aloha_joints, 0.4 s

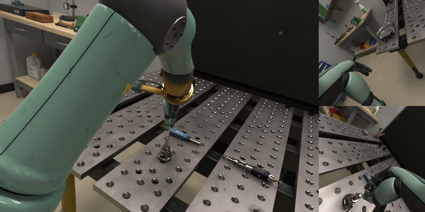R joints 171 31 -33 98 -22 -20 -1, 382 -444 111, 1 0 -100, 89 -45 1, 6, tips 13 31 104, 20 50 105, 5 48 105. L joints 145 29 69 135 93 71 -78, 323 63 124, 0 0 -100, -100 0 0, 81, tips 13 10 103, 18 -89 104, 3 -89 105. Torso joints 561. Camera -74 -289 395, 87 -23 -44, -20 -97 13
[2.536, 0.501, 1.207, 2.349, 1.630, 1.230, -1.354, 1.00, 0.013, 0.010, 0.103, 0.018, -0.089, 0.104, 0.003, -0.089, 0.105, 2.979, 0.544, -0.576, 1.717, -0.392, -0.353, -0.018, 0.07, 0.013, 0.031, 0.104, 0.020, 0.050, 0.105, 0.005, 0.048, 0.105, 0.561]

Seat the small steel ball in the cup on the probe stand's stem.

[2.536, 0.503, 1.205, 2.352, 1.626, 1.230, -1.352, 1.00, 0.013, 0.010, 0.103, 0.018, -0.089, 0.104, 0.003, -0.089, 0.105, 2.970, 0.541, -0.597, 1.718, -0.358, -0.342, -0.059, 0.00, 0.013, 0.036, 0.103, 0.020, 0.048, 0.104, 0.005, 0.046, 0.105, 0.562]
